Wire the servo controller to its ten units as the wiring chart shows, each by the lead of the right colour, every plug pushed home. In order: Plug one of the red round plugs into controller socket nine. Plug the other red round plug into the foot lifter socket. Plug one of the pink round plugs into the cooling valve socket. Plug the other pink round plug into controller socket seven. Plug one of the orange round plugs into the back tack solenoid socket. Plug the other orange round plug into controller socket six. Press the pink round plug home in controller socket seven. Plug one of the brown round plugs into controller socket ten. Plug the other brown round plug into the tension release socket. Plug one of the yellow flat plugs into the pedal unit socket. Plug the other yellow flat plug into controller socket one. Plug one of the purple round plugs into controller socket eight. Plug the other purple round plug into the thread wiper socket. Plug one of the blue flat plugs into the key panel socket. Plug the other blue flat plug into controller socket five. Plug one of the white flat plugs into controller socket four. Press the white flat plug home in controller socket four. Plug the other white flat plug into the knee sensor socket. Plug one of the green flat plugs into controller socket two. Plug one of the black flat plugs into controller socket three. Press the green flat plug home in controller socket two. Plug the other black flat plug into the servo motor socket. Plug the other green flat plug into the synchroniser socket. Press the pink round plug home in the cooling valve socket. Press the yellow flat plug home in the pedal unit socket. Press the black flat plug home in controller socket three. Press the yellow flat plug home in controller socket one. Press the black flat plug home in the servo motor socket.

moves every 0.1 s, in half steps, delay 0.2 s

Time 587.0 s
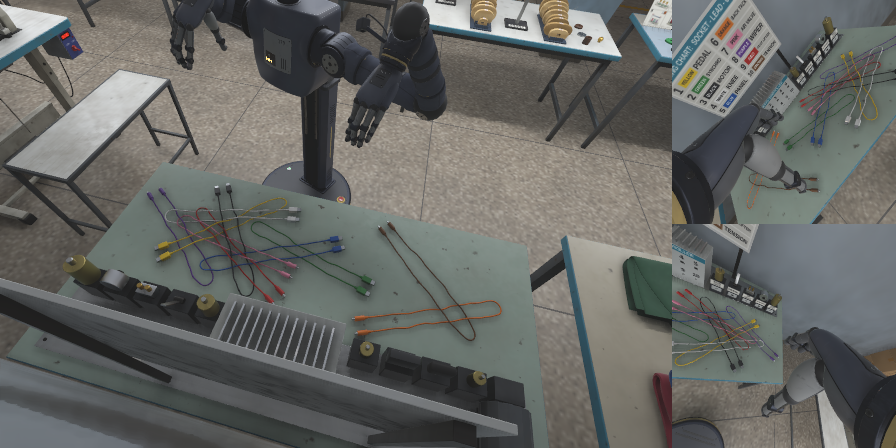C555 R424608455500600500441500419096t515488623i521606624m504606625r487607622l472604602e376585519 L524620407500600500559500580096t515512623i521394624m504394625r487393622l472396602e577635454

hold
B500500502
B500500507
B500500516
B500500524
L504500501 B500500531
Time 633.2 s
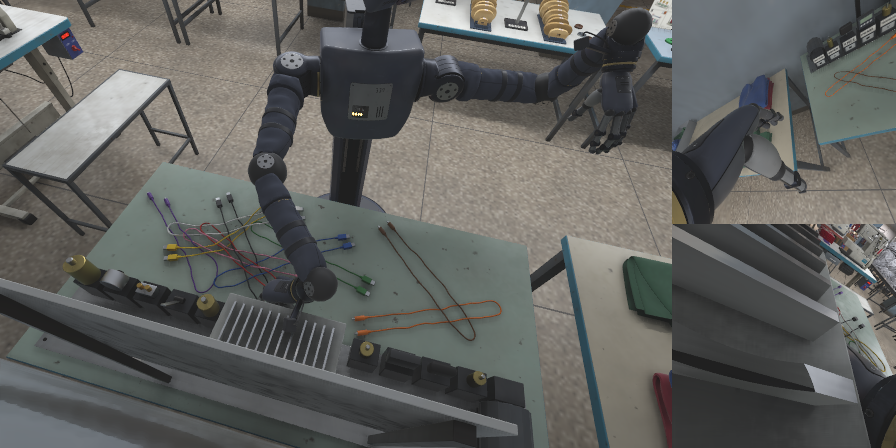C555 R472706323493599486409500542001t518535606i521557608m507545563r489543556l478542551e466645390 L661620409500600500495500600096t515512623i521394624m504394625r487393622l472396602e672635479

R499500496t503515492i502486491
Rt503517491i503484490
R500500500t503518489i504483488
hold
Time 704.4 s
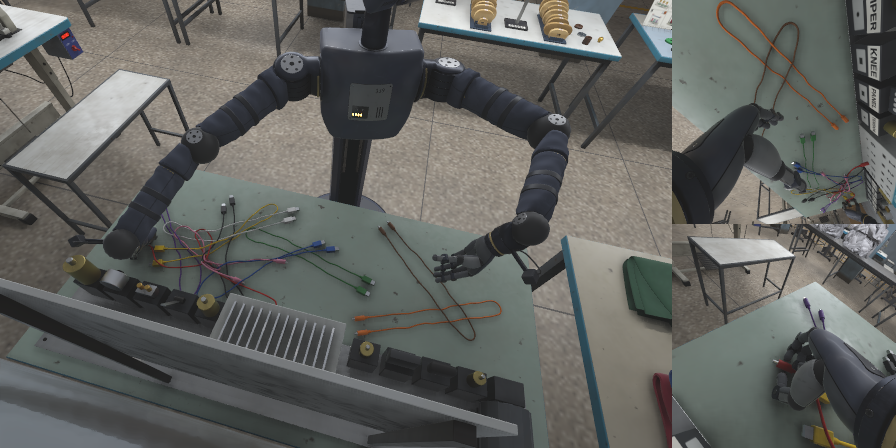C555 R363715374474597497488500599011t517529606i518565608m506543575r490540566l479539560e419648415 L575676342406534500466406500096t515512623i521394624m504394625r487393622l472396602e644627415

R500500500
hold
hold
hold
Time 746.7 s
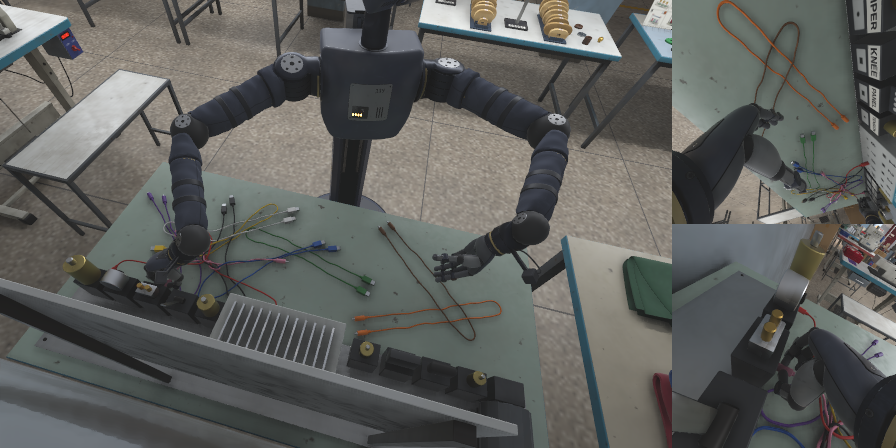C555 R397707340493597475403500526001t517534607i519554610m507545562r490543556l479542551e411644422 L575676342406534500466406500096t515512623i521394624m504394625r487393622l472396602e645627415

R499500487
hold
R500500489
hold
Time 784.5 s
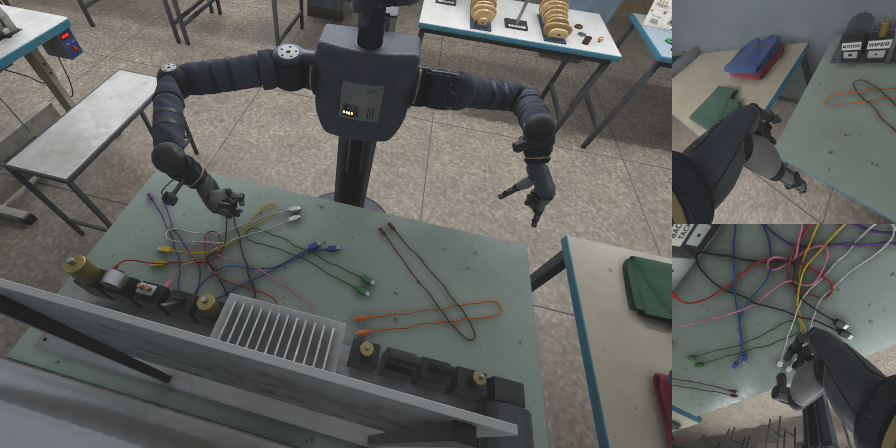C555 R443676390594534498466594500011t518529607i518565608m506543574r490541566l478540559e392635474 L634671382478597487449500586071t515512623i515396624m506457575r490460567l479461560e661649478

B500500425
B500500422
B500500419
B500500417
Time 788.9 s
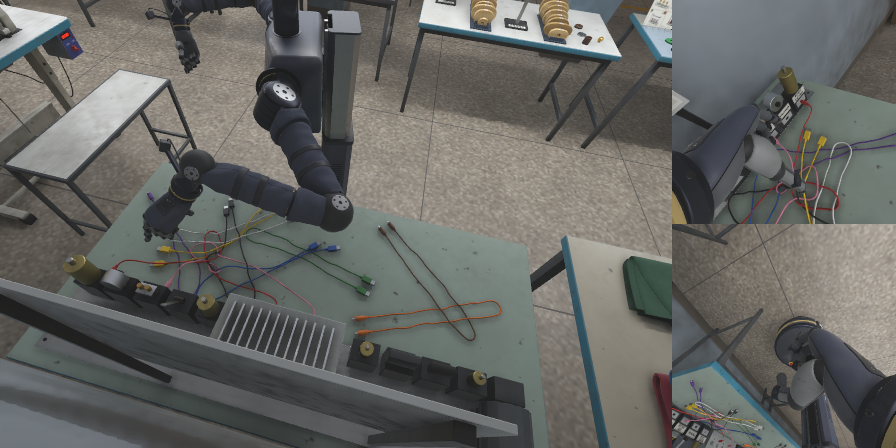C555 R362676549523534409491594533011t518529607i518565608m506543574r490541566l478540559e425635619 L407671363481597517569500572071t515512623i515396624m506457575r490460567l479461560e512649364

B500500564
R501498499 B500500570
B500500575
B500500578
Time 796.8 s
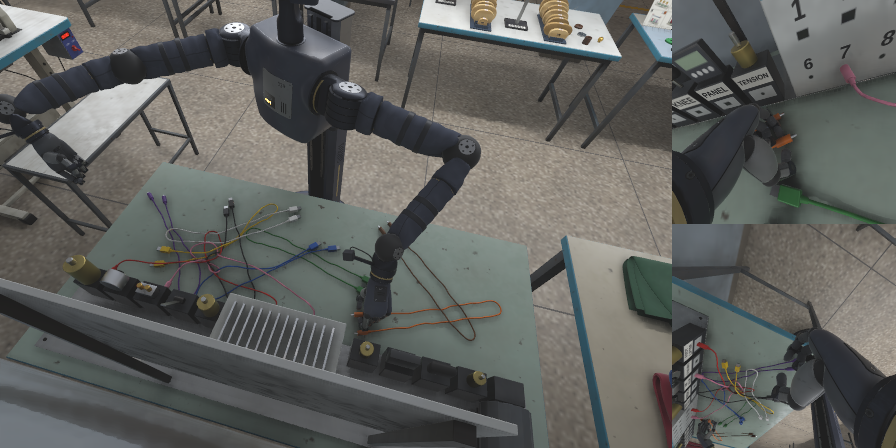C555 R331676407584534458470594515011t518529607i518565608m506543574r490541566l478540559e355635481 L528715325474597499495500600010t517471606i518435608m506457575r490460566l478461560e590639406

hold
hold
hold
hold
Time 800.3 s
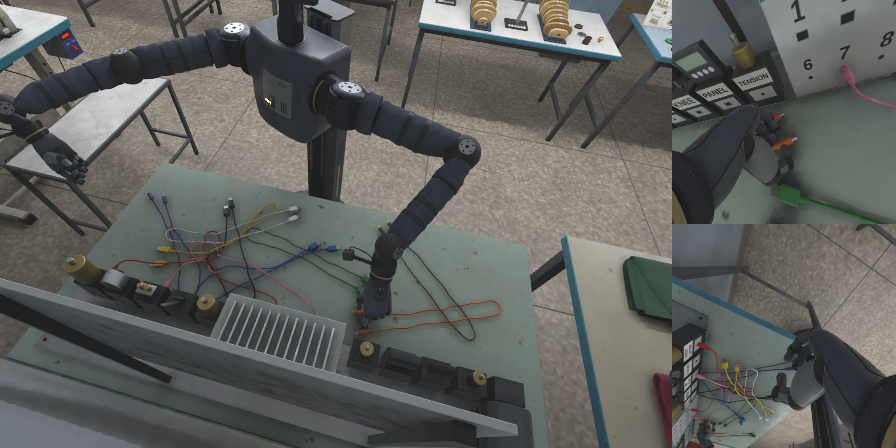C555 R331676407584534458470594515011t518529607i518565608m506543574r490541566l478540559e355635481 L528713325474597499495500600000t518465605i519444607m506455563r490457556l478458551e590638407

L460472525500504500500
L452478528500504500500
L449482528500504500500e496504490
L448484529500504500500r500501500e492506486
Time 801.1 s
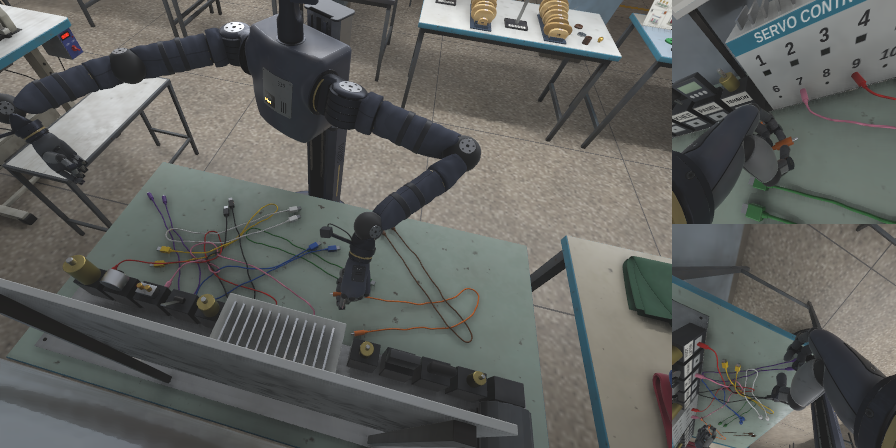C555 R331676407584534458469594515011t518529607i518565608m506543574r490541566l478540559e355635481 L510704335474597500500500600002t518465606i518443608m506454562r490457555l478458550e588638402

L445500518
L442496518
L443498519
L450498515
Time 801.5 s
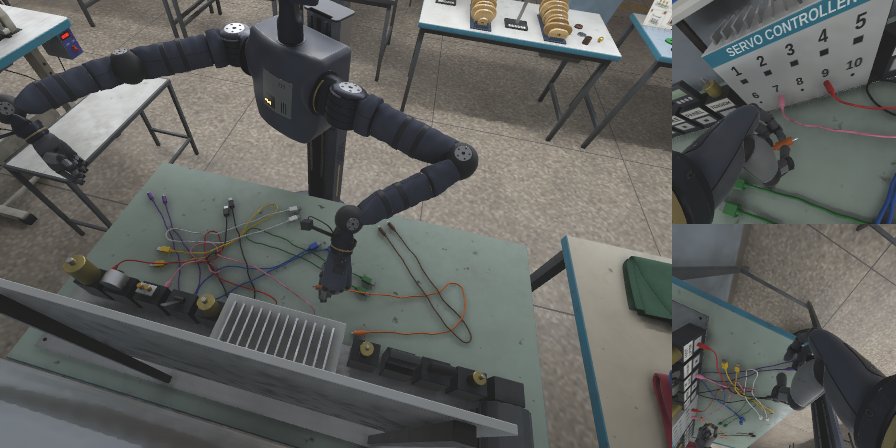C555 R331676407584534458469594515011t518529607i518565608m506543574r490541566l478540559e355635481 L498703339474597500500500600002t518465606i518443608m506454563r490457555l478458550e582636393

L460496511
L472496508
L482496507
L490498504
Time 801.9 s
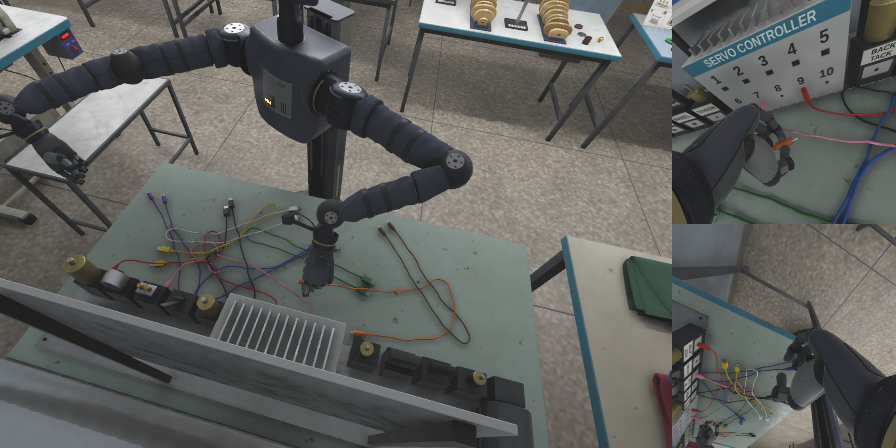C555 R331676407584534458470594515011t518529607i518565608m506543574r490541566l478540559e355635481 L488702342474597500500500600002t518465606i518443608m506454563r490457555l478458550e576634385

hold
hold
hold
L494500503
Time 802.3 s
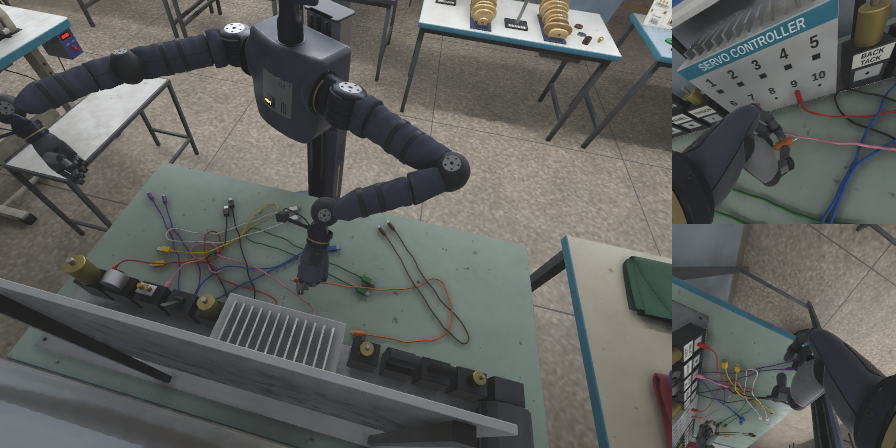C555 R331676407584534458470594515011t518529607i518565608m506543574r490541566l478540559e355635481 L486702342474597500500500600002t518465606i518443608m506454563r490457555l478458550e575633384

L484498504
L473498507501498499500
L465500510
L458500511500496500500
L452498511500496500500
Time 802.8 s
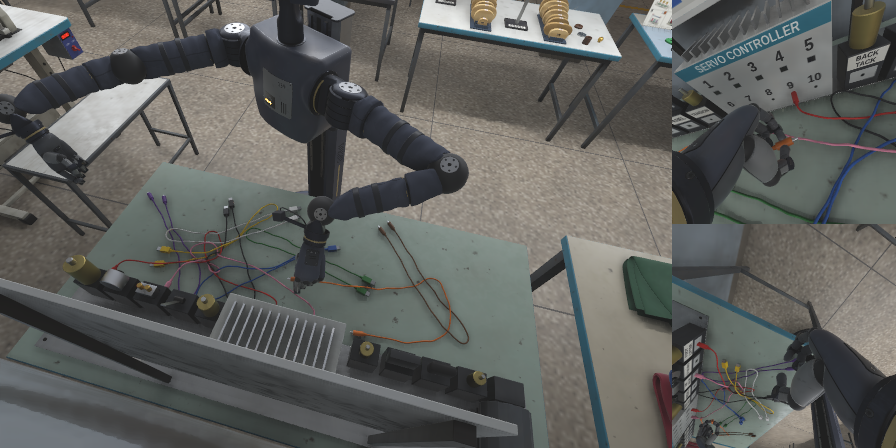C555 R331676407584534458469594515011t518529607i518565608m506543574r490541566l478540559e355635481 L482702344474597500499500600002t518465606i518443608m506454563r490457555l478458550e570632379

L448498512500496500500
L446498514500496500500
L446498514500496500500
L449498514500496500500
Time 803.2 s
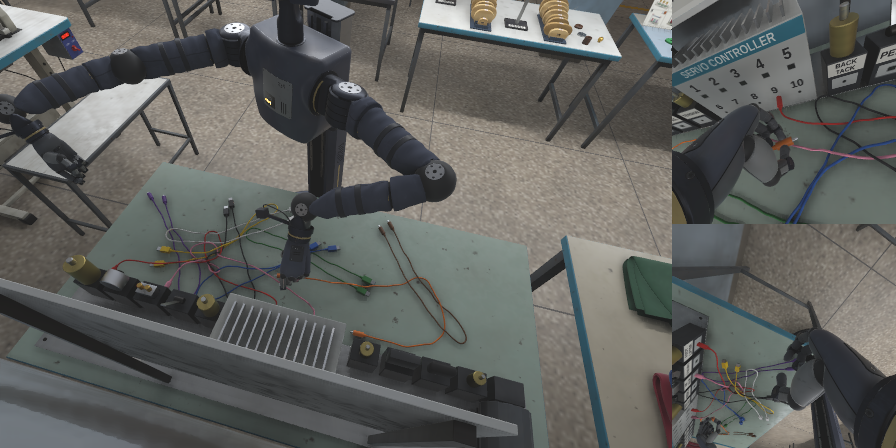C555 R331676407584534458469594515011t518529607i518565608m506543574r490541566l478540559e355635481 L472702346474597499496500600002t518465606i518443608m506454563r490457555l478458550e559630370

L449498514500494500500
L450498515500494500500
L449500514500494500500
L448498510500492500500
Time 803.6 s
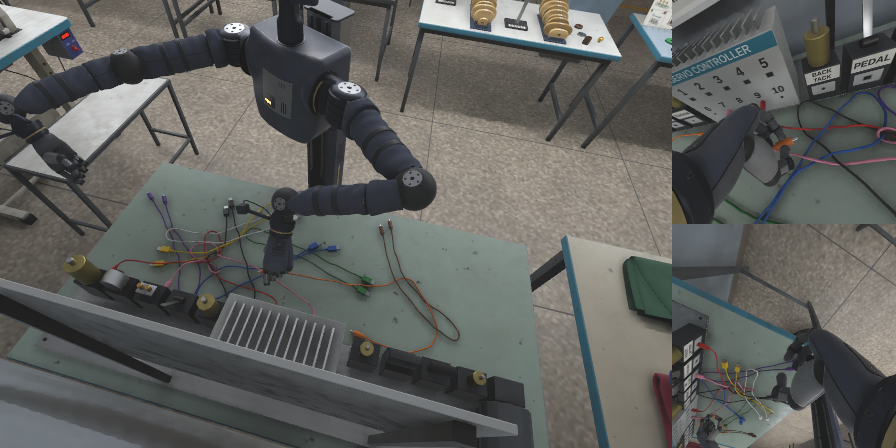C555 R331676407584534458469594515011t518529607i518565608m506543574r490541566l478540559e355635481 L461701349474597498492500600002t518465606i518443608m506454563r490457555l478458550e545629364

L449498508500488500500e427492480
L449500508500484500500e424492483
L448500507500482500500
L448502504500478500500
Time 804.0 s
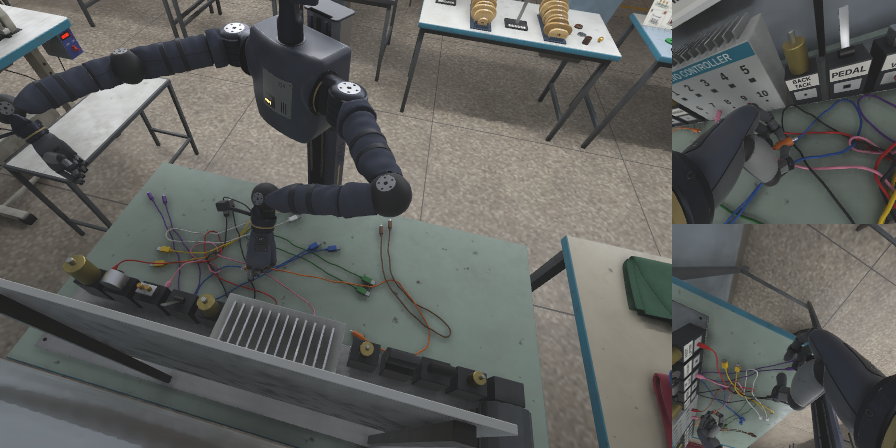C555 R331676407584534458469594515011t518529607i518565608m506543574r490541566l478540559e355634481 L450701351475597496485500599002t518465606i518443608m506454563r490457555l478458550e530628359

L446502505500476500500
L448504507500476500500
L456502504500474500500
L466504500500472500500
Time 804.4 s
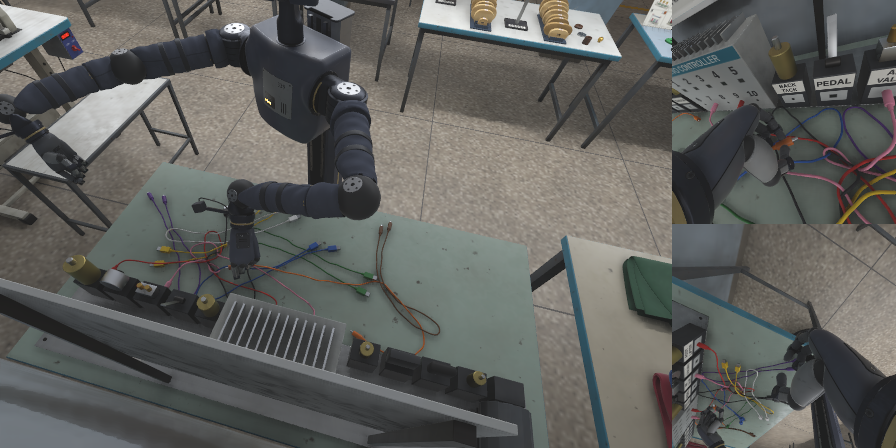C555 R331676407584534458469594515011t518529607i518565608m506543574r490541566l478540559e355635481 L438702352475597492469500595002t518465606i518443608m506454563r490457555l478458550e513629358

L479504496500470500500
L489502494500468500500
L497500491500468500500
L500500492499468499500
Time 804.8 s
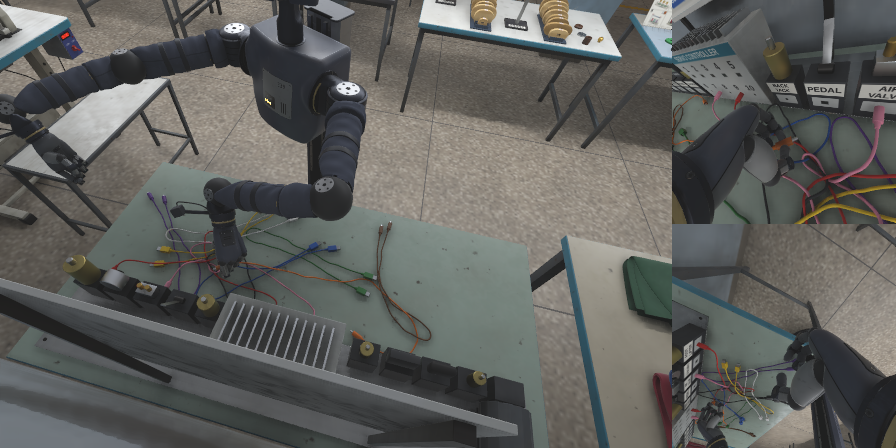C555 R331676407584534458469594515011t518529607i518565608m506543574r490541566l478540559e355635481 L432703351478597488450499586002t518465606i518443608m506454563r490457555l478458550e502632359

L503502489499468499500
L506504489500468500500
L507504487500468500500
L509502486500468500500e482494504
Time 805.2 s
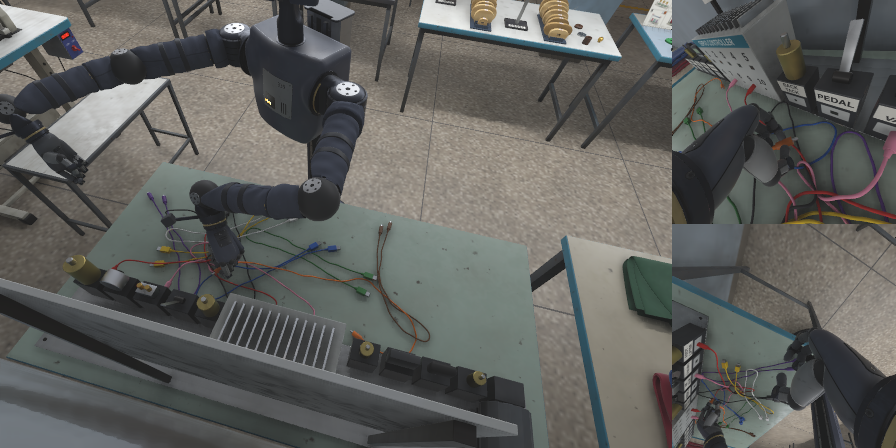C555 R331676407584534458470594515011t518529607i518565608m506543574r490541566l478540559e355635481 L432703349482597482430500572002t518465606i518443608m506454563r490457555l478458550e497634360

L509502486500470500500e482484504
L507502484500470500500e482488504
L510504482500468500500e484494504
L511506480500468500500e482492504
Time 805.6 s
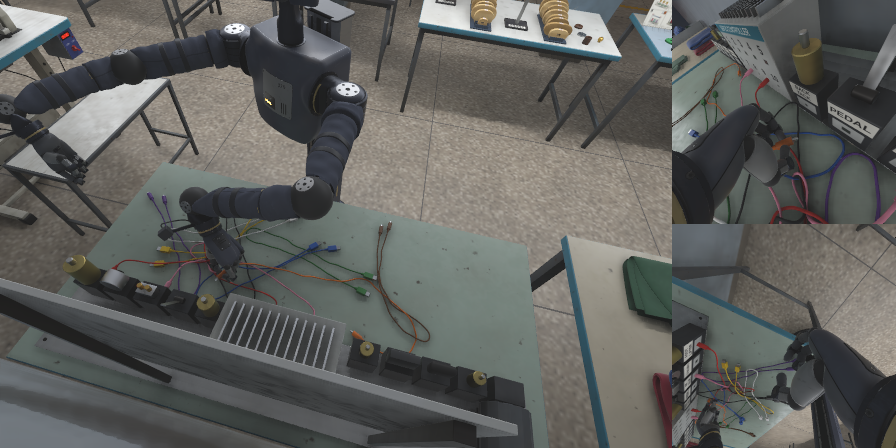C555 R331676407584534458470594515011t518529607i518565608m506543574r490541566l478540559e355635481 L434704346486597479416500554002t518465606i518443608m506454563r490457555l478458550e493632361

L513508476500468500500e484496504
L511508472500470500500
L511510472500474500500
L509510472500478500500
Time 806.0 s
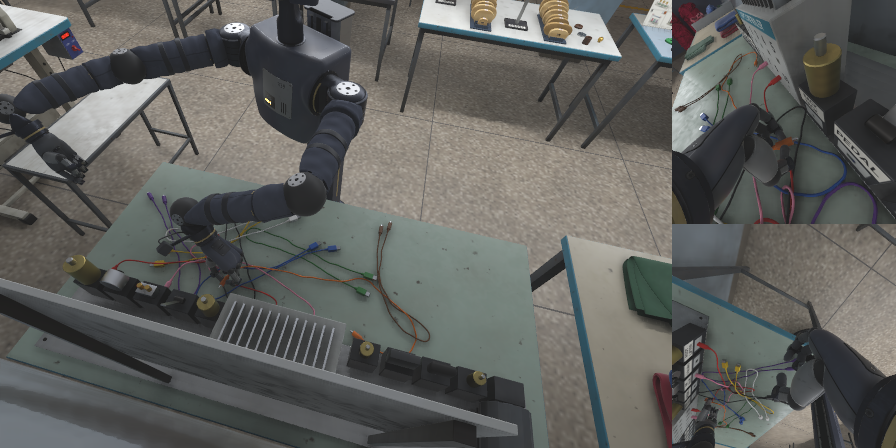C555 R331676407584534458469594515011t518529607i518565608m506543574r490541566l478540559e355635481 L437705341491597476405500532002t518465606i518443608m506454563r490457555l478458550e490632362

L509508477500484500500
L507504484500490500500
L504500493500494500500
L500500497
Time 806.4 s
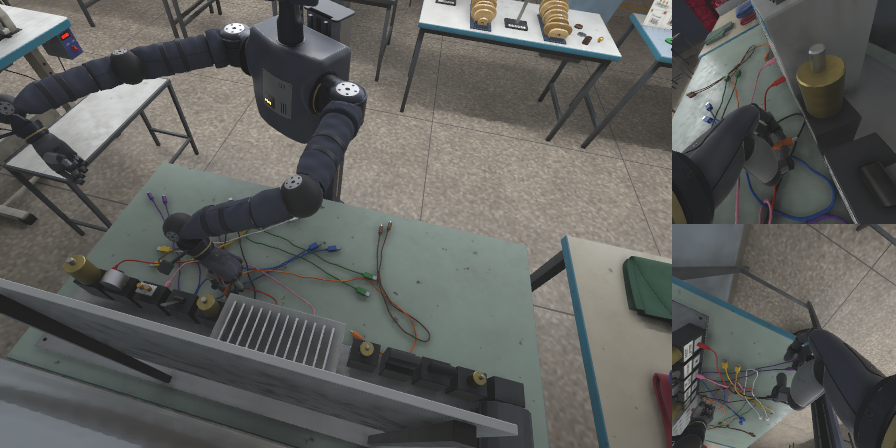C555 R331676407584534458470594515011t518529607i518565608m506543574r490541566l478540559e355635481 L439707336495597475402500518002t518465606i518443608m506454563r490457555l478458550e489634362

hold
hold
hold
hold
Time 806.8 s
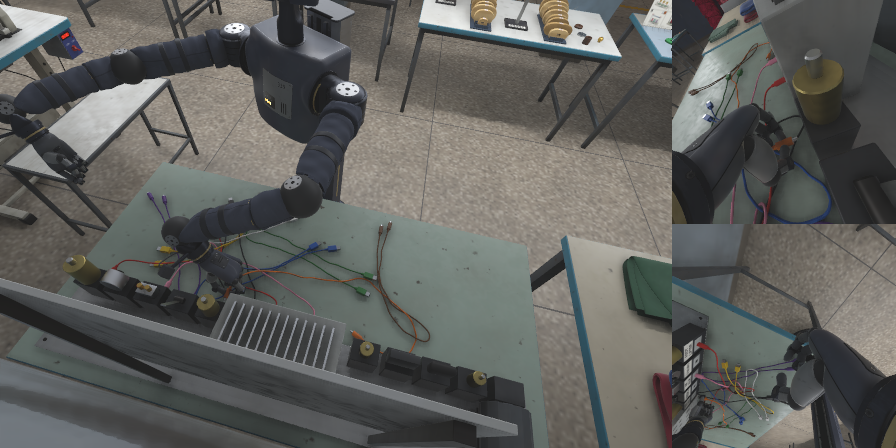C555 R331676407584534458470594515011t518529607i518565608m506543574r490541566l478540559e355635481 L439707335496597475401500517002t518465606i518443608m506454563r490457555l478458550e489634362

hold
hold
hold
hold
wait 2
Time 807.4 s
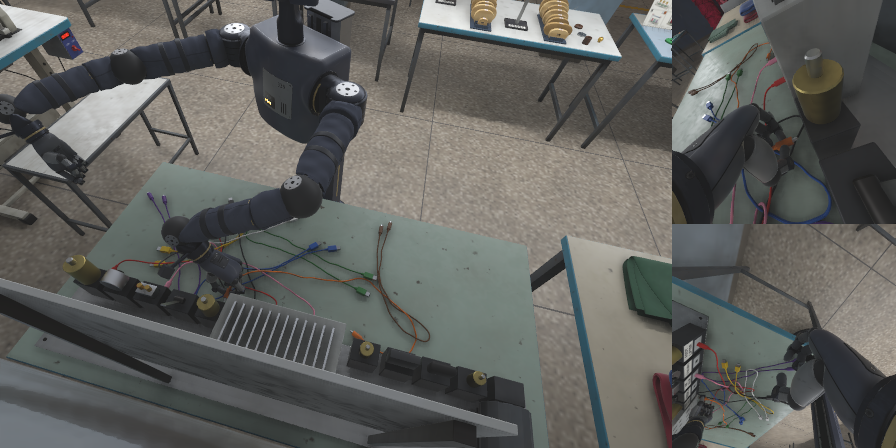C555 R331676407584534458470594515011t518529607i518565608m506543574r490541566l478540559e355635481 L439707335496597475401500517002t518465606i518443608m506454563r490457555l478458550e489634362

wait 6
L500500497
L499498493500502500500
L497498491
L497498491500502500500
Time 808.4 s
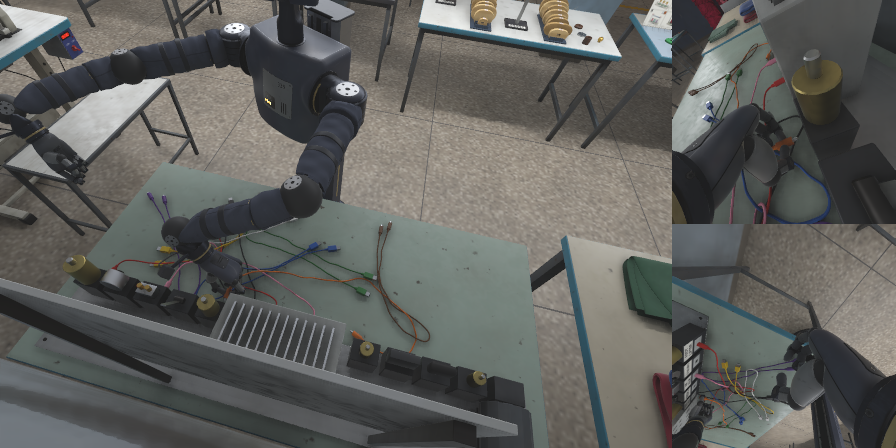C555 R331676407584534458470594515011t518529607i518565608m506543574r490541566l478540559e355635481 L439707334495597475401500517002t518465606i518443608m506454563r490457555l478458550e489634362

L497498491501502499500
L499498493
L499498496500502500500
hold
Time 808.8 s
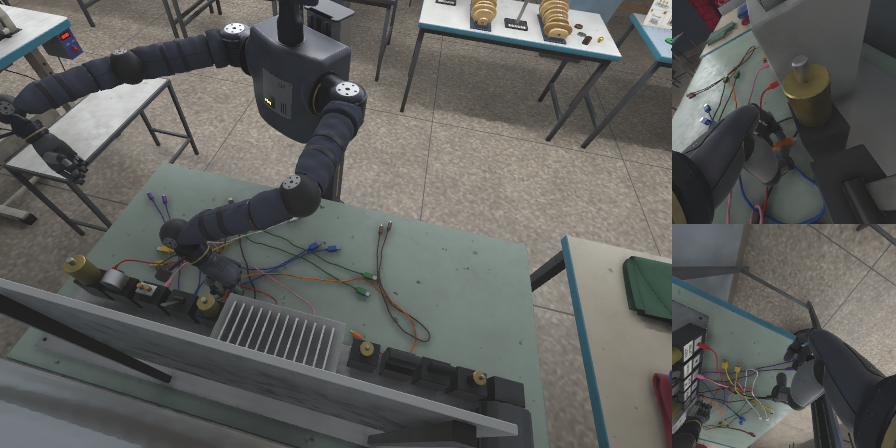C555 R331676407584534458470594515011t518529607i518565608m506543574r490541566l478540559e355635481 L438707333496597476402500518002t518465606i518443608m506454563r490457555l478458550e488634363

hold
L500500500
hold
hold
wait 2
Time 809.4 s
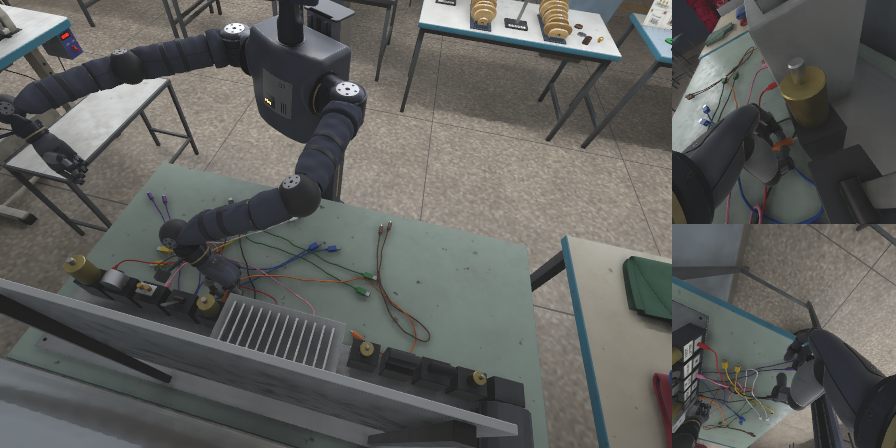C555 R331676407584534458470594515011t518529607i518565608m506543574r490541566l478540559e355635481 L438707332495597476402500519002t518465606i518443608m506454563r490457555l478458550e488634363

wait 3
L500500497503498500500
hold
hold
L499500499501500499500
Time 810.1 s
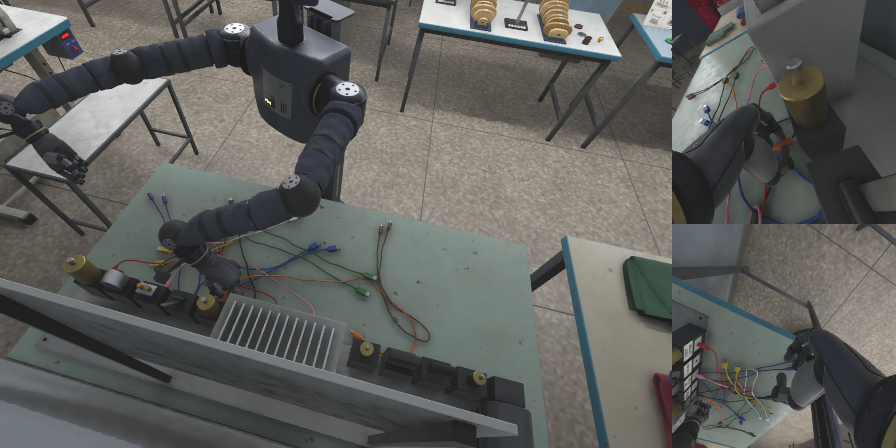C555 R331676407584534458470594515011t518529607i518565608m506543574r490541566l478540559e355635481 L438707332496597477402500518002t518465606i518443608m506454563r490457555l478458550e488634363

L499500496
hold
L500500497i502508495
L500498497
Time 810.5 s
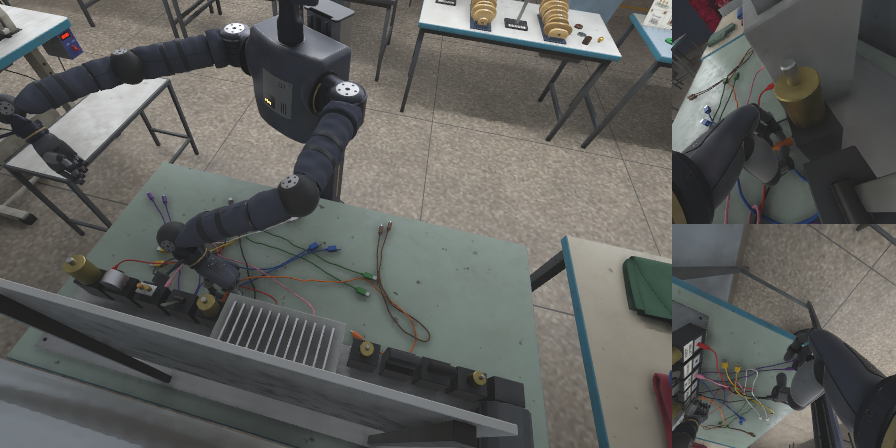C555 R331676407584534458470594515011t518529607i518565608m506543574r490541566l478540559e355635481 L438707331496597478402500518002t518465606i518443608m506454563r490457555l478458550e487634363

L499498496
hold
L497500497
L499500496t501491496i501509494
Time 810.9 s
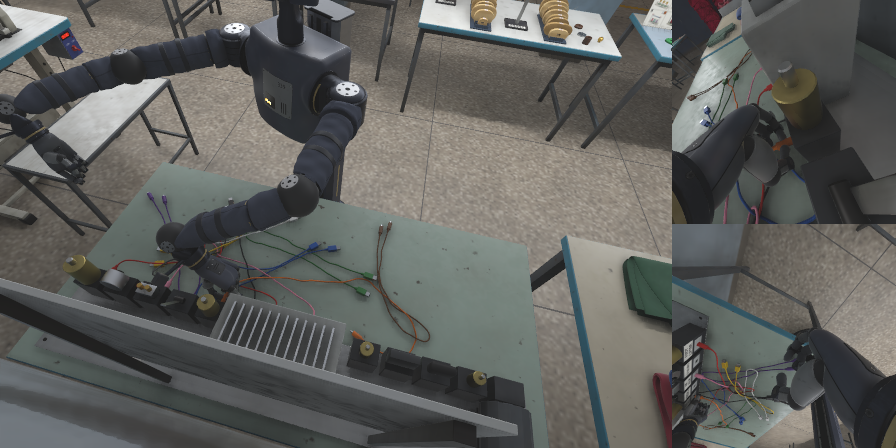C555 R331676407584534458470594515011t518529607i518565608m506543574r490541566l478540559e355635481 L438707331496597478402500518002t518465606i519444608m506454563r490457555l478458550e487634363

L499500496t502489495i502511493
L500500500t502487493i502513491
hold
Li498515490
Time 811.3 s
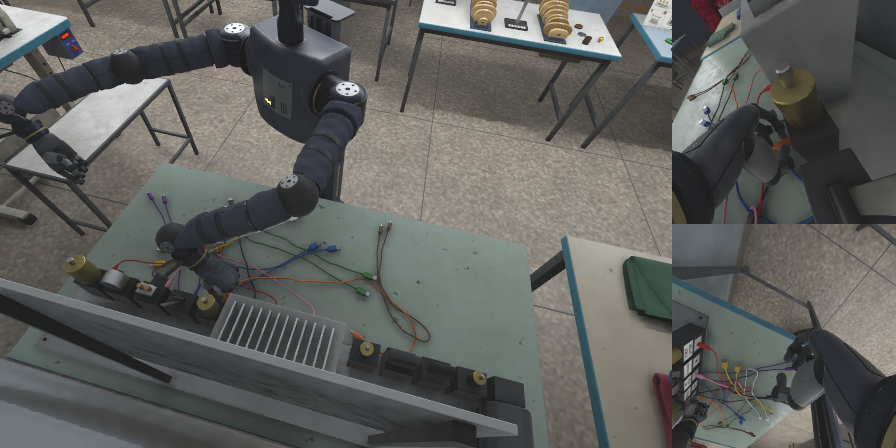C555 R331676407584534458469594515011t518529607i518565608m506543574r490541566l478540559e355635481 L438707331496597477402501518001t518465606i524443609m506454563r490457555l478458550e487635363

hold
Li502513491
hold
Lt502491496i502509495m500500499
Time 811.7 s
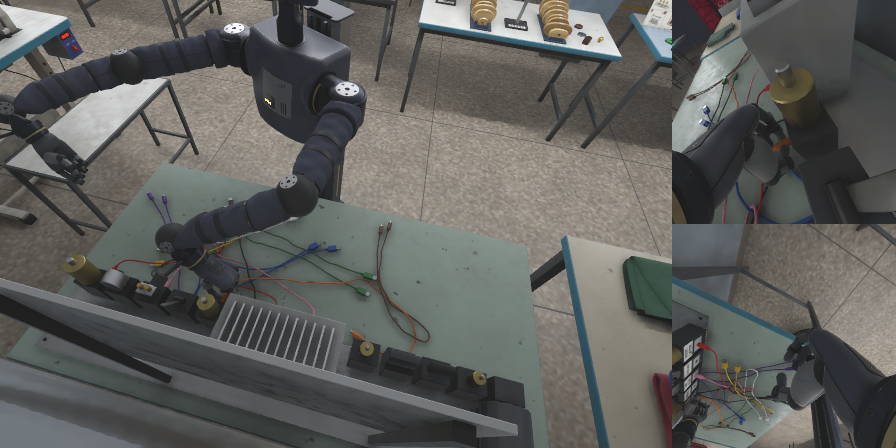C555 R331676407584534458470594515011t518529607i518565608m506543574r490541566l478540559e355635481 L438707331496597477402500518001t518465606i519444608m506454563r490457555l478458550e487635363

L501500499t502493497i501508496
L499500493
L497500486
L496500484t502491496i502509494m500500501
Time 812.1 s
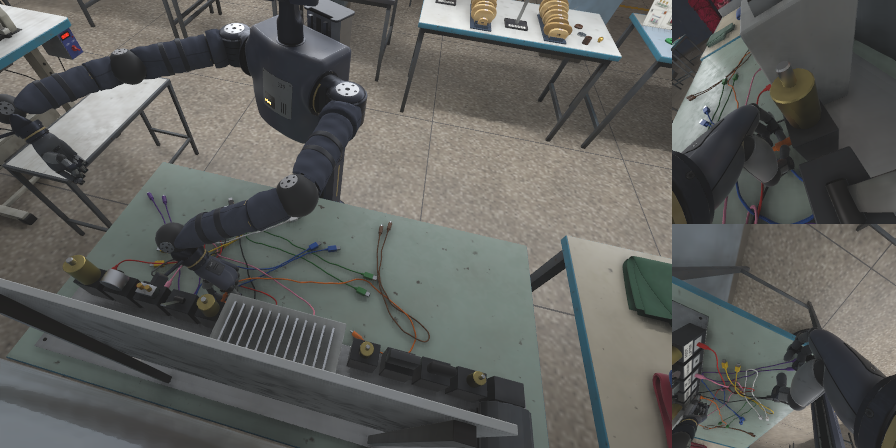C555 R331676407584534458470594515011t518529607i518565608m506543574r490541566l478540559e355635481 L438707330496597478402500518001t518465606i518444608m506454562r490457555l478458550e486635363

L497502486t503489495i503511493
L499502487t503487494i503513492
L497502489t504486492i501516489
L496500490t505484491i499518487
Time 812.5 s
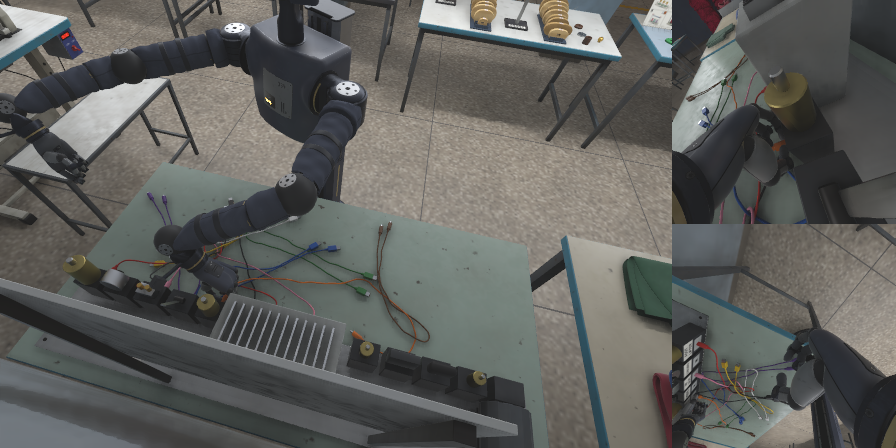C555 R331676407584534458469594515011t518529607i518565608m506543574r490541566l478540559e355635481 L438707329496597478402500518001t517465606i523443609m506454563r490457555l478458550e486635363

L499500493t505483490
L497500491i504517488
L497500489
hold
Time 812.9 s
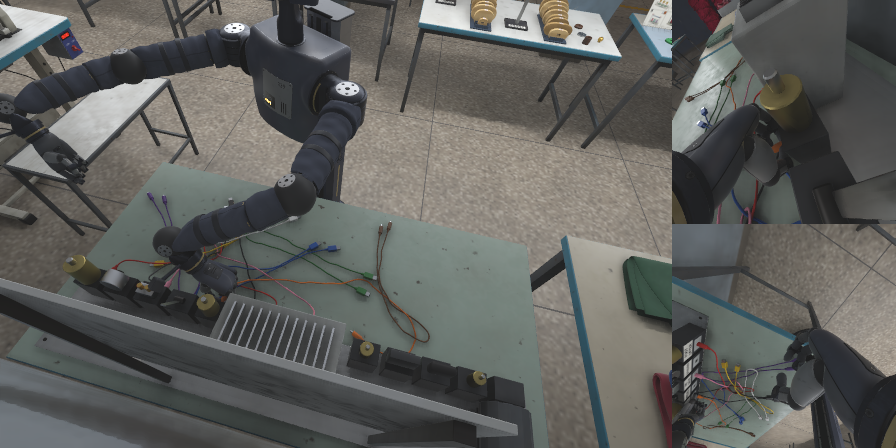C555 R331676407584534458469594515011t518529607i518565608m506543574r490541566l478540559e355635481 L437707328496597478402501518001t517465606i518443608m506454563r490457555l478458550e485635364

L499500487
hold
L497500486
L497500489501498501500
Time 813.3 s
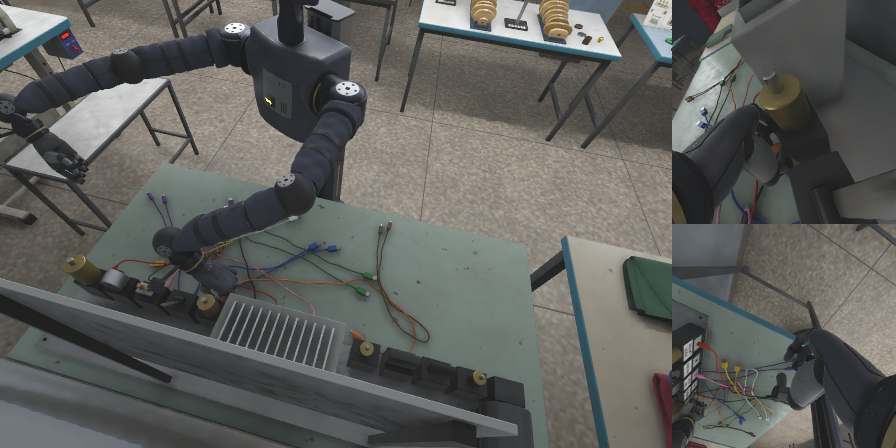C555 R331676407584534458469594515011t518529607i518565608m506543574r490541566l478540559e355635481 L437707328496597477402500519001t516465606i518443608m506454563r490457555l478458550e485635364

L497500489
hold
L497500489
hold
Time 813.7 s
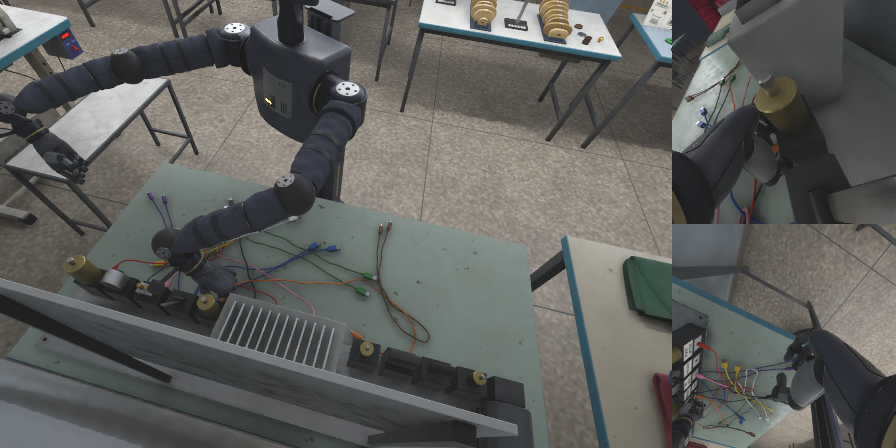C555 R331675407584534458469594515011t518529607i518565608m506543574r490541566l478540559e355635481 L437707327496598478402500518001t516465605i518443608m506454563r490457555l478458550e485635364

L497500486
hold
hold
L497500489
L499500493
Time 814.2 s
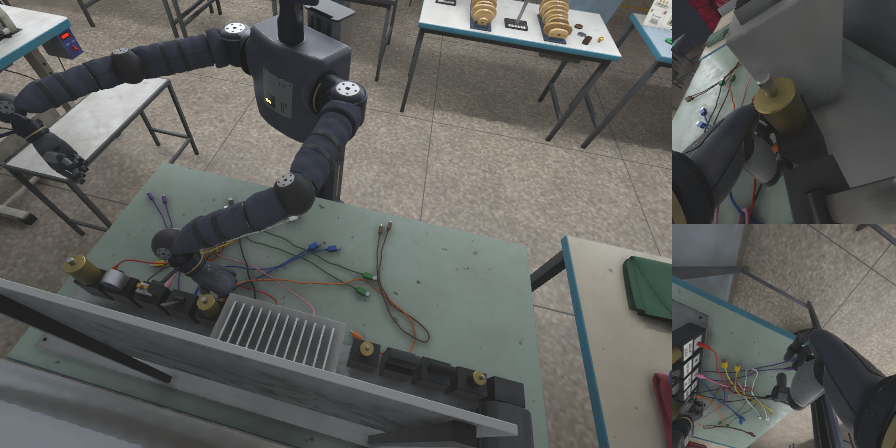C555 R331675407584534458469594515011t518529607i518565608m506543574r490541566l478540559e355635481 L437707327496598478402500518001t516464605i518443608m506454563r490457555l478458550e485635364

L499500499
L500500503t507483491
L501500507500500500500
L501500507
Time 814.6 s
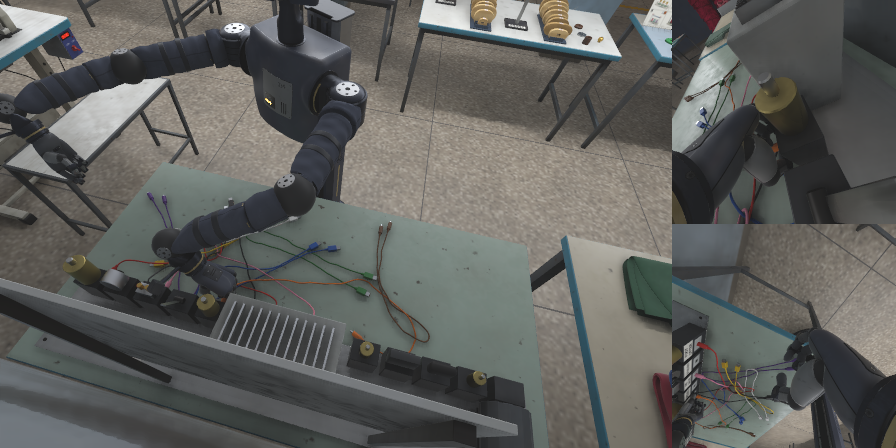C555 R331676407584534458470594515011t518529607i518565608m506543574r490541566l478540559e355635481 L437707327496597478402500518001t517465606i518443608m506454563r490457555l478458550e485635364

L501500507
hold
hold
hold
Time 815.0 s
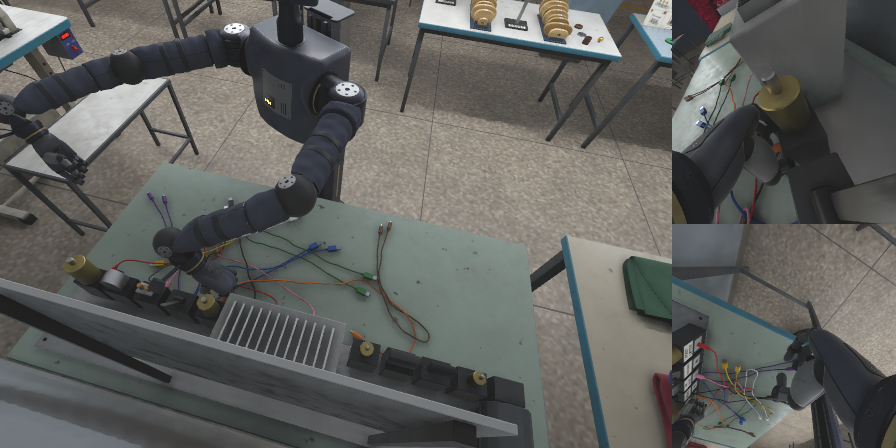C555 R331676407584534458470594515011t518529607i518565608m506543574r490541566l478540559e355635481 L437707328496597478402500518001t519465606i519444608m506454563r490457555l478458550e486635363

hold
hold
hold
hold
L501498501
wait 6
Lt502483490
Lt502486493i503513491
L501500501t501494498i501506497
Lt500501500i500499500
Lt501502500i500498500
Lt501504501i500497500
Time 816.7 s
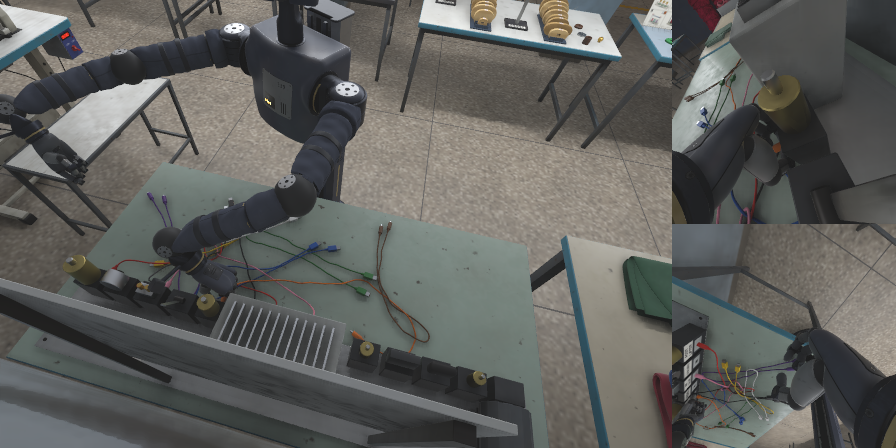C555 R331676407584534458470594515011t518529607i518565608m506543574r490541566l478540559e355635481 L437707328496597478402500518002t519466606i519444608m506454563r490457555l478458550e486635363

Lt500505501i499496500
Lt499506500i499492499m500501505r500501502l500501501
Lt498502500i499494500m500501506r500502506l501502505
Lm500500506r500501504l500501504
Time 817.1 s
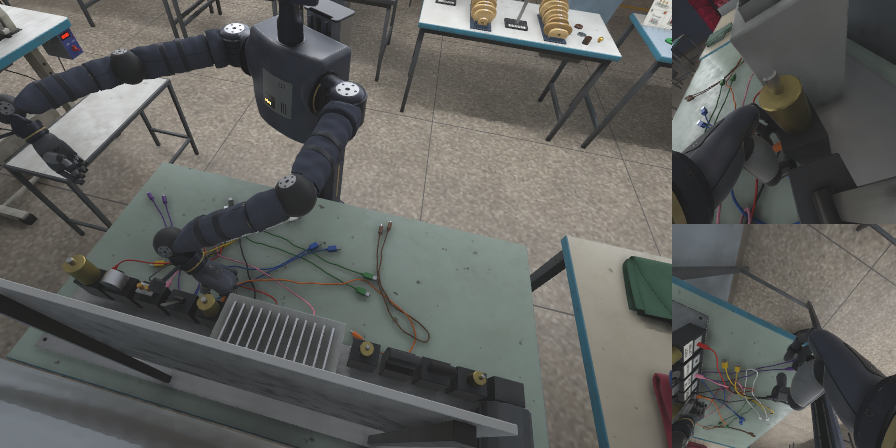C555 R331676407584534458470594515011t518529607i518565608m506543574r490541566l478540559e355635481 L437707328496597478402500518009t520471607i518439608m506455563r490457555l478458550e486635363

Lt499499500m500500505r500501506l501501506
Lm500501505r500501505
Lr500501505l501501504
Lr500500502l500500502
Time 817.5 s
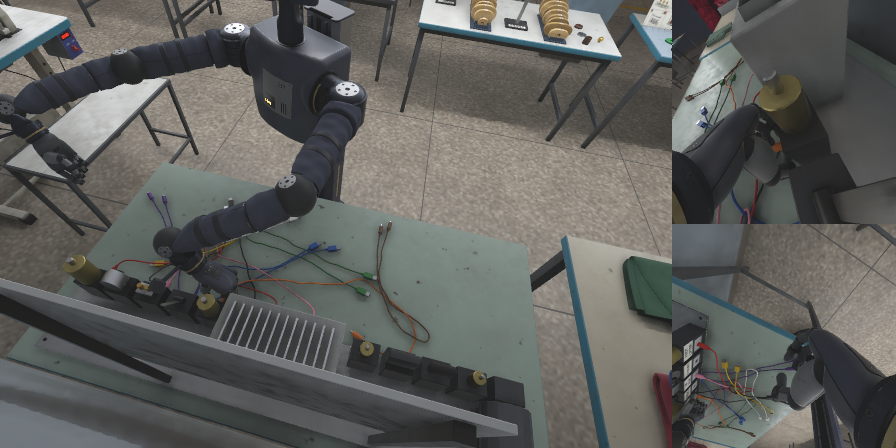C555 R331676407584534458470594515011t518529607i518565608m506543574r490541566l478540559e355635481 L437707328496597478402500518012t518472607i517434608m506456571r490459562l479460557e486635363

L499496501i500501500m500500501r500500501l500500501
L500492503
L500486503
L501482501
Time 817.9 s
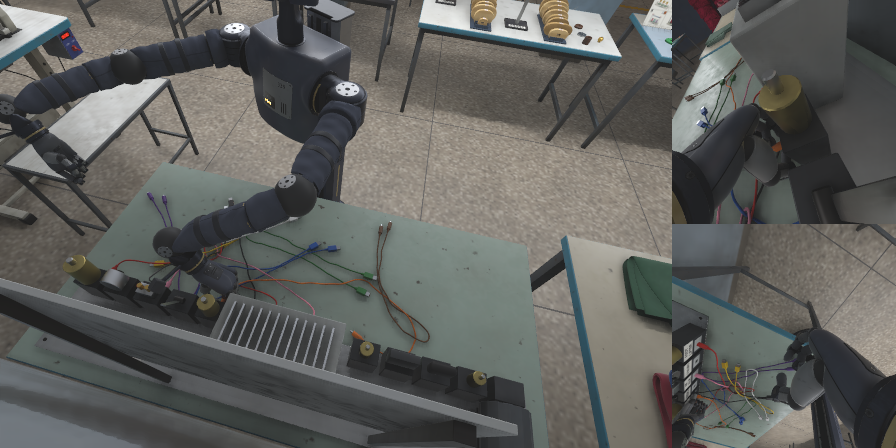C555 R331676407584534458470594515011t518529607i518565608m506543574r490541566l478540559e355635481 L437707328496597478402500518011t518472607i517435608m506456574r490460566l479461559e486635363

L501478504
L503474509
Re500500500 L504470513e509474497
L506468520e507464499
